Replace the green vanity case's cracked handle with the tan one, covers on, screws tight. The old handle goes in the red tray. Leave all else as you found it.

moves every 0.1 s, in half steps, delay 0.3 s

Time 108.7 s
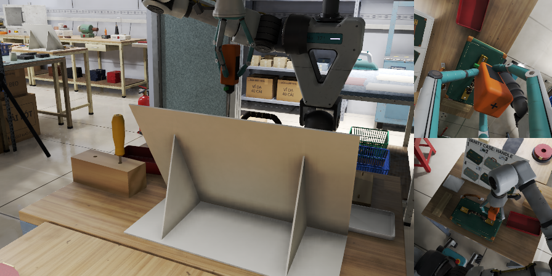C518 R515540514502600505550495586035t500485697i525514699m477514699e462489578

R504500502
R504500502
R504502502
R502500500
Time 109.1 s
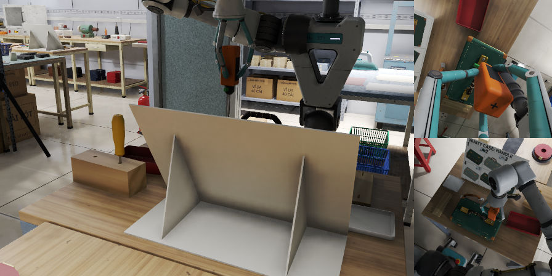C518 R515541514502600505550495586035t500485697i525514699m477514699e462489578

R502496500
R502494500
hold
R504492502
R504488502
R504486500
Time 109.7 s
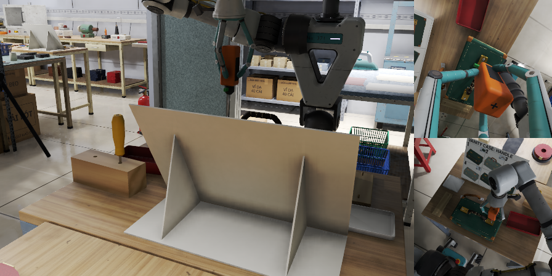C518 R515541514502600505550495586035t500485697i525514699m477514699e462489578

R502484500
hold
hold
R502494500
hold
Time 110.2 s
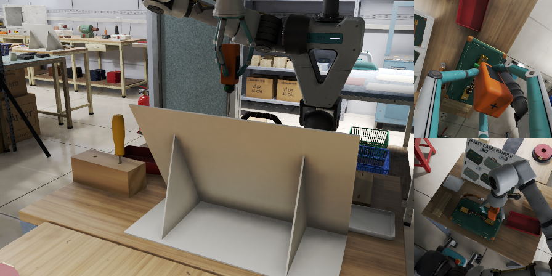C518 R515540514502600505550495586035t500485697i525514699m477514699e462489578

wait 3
R504496500
hold
R504498500
R504500500
hold
R504500500
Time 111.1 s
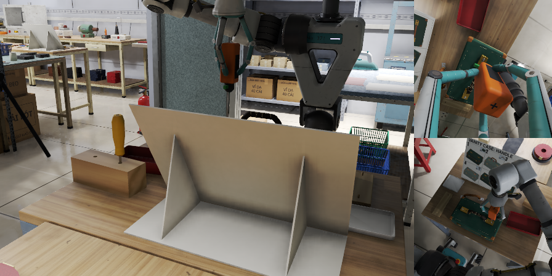C518 R515539514502600505550495586035t500485697i525514699m477514699e462489577

R504500500
hold
R502500502
R502500502
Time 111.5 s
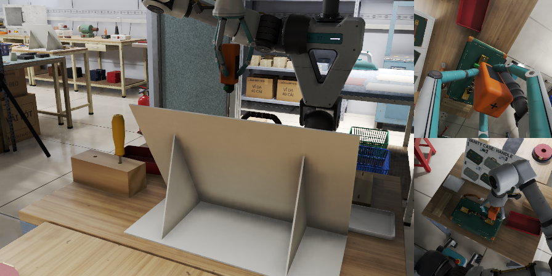C518 R515540514502600505550495586035t500485697i525514699m477514699e462489577

R502502502
hold
R504500500
hold
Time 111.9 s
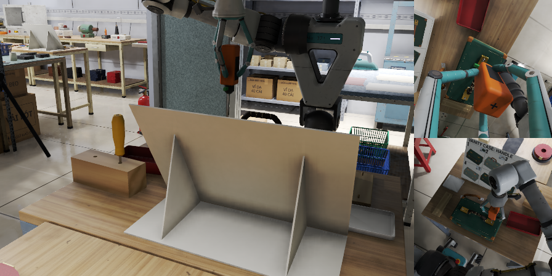C518 R514541514502600505550495586035t500485697i525514699m477514699e462489577

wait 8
R504500502
R504504502
hold
R502506500
R502506500
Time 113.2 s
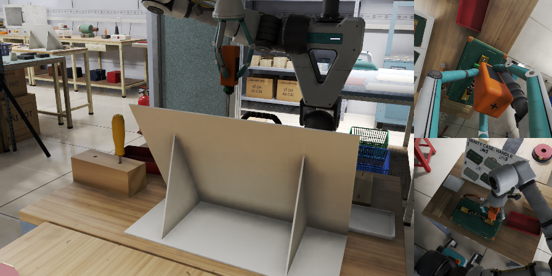C518 R515541514502600505550495586035t500485697i525514699m477514699e462489577

hold
hold
R502508502
hold
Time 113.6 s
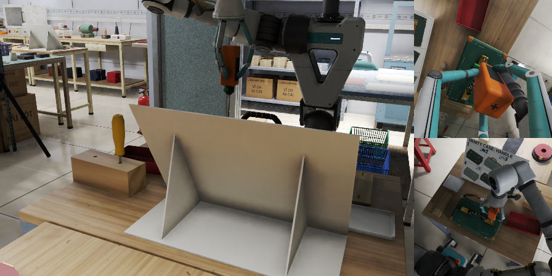C518 R515541514502600505550495586035t500485697i525514699m477514699e462490577

hold
hold
hold
hold
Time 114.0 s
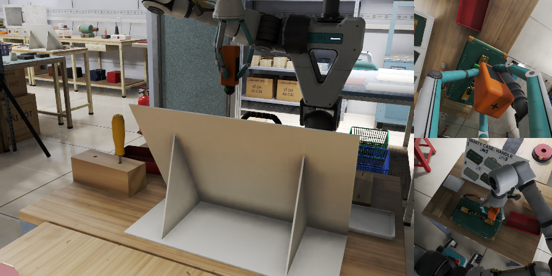C518 R515541514502600505550495586035t500485696i525514699m477515699e462490578

R500506502
hold
R500508502
hold
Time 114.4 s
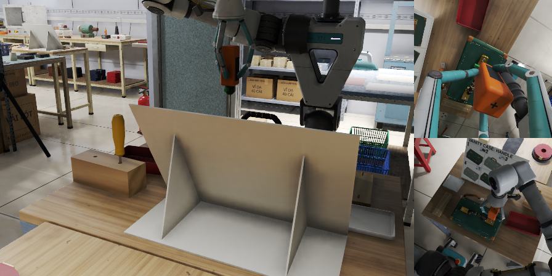C518 R515541514503600505550495586035t500485697i525514699m477514698e462490578

hold
R502506502
hold
R498508498
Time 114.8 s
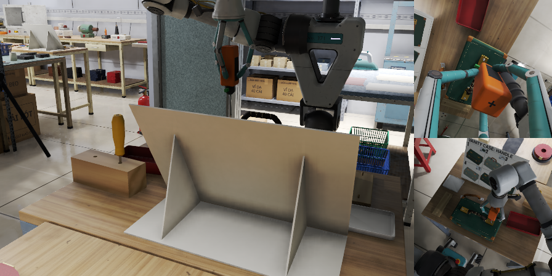C518 R515541514503600505550494586035t500484697i526513699m477514698e462490578

R496508496
hold
hold
hold
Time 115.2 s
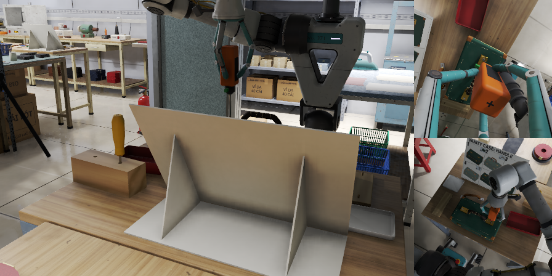C518 R515541514503600505550494586035t500484697i526513699m477514698e462490578

R502506502
hold
R504508502
hold
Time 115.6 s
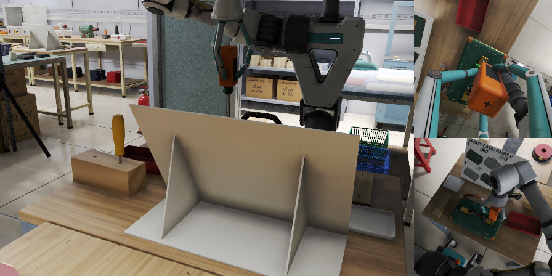C518 R514542514503600505550494586035t500484697i526512698m477514698e462490577

hold
R504506500
hold
hold
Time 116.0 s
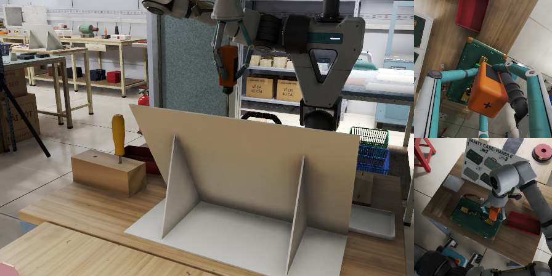C518 R514542514502600506550494586035t500484697i526512698m477514698e462490577

hold
hold
R504508500
hold
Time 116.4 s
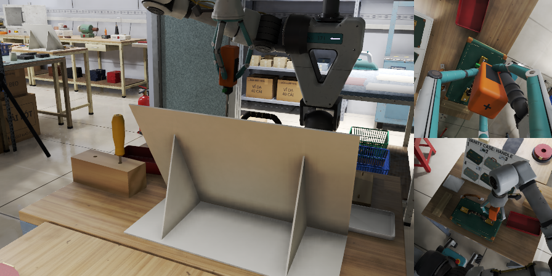C518 R514542514502600506550494586035t500484697i526512698m477514698e462490577

R504506502
hold
R504506500
R504508500
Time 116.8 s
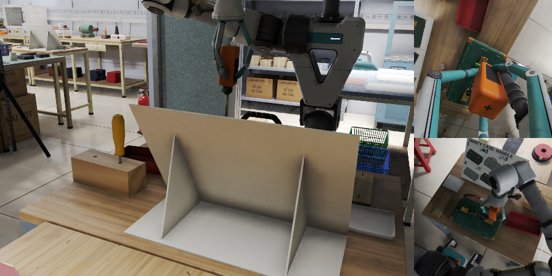C518 R514542514502600505550495586035t500484697i526512698m477514698e462490577

R502508500498500498500
hold
R502506502
hold
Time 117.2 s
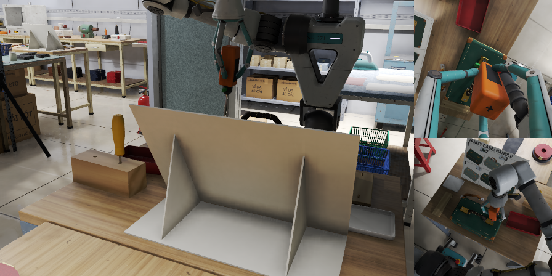C518 R514541514501600505550495586035t500484697i525513698m477514699e462490577

R506508500
hold
R504506500
R504506502
